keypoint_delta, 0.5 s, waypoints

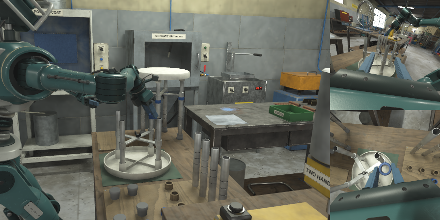R -46 327 1206, 42 85 32, 61 0 -80, 34. L -323 357 1513, 68 0 -73, -73 0 -68, 56. Base. Camera 607, 1 25 97, 100 -2 0

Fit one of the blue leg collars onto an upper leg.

R484496704520499473480499526 L500501500500499499500499499 B500500500
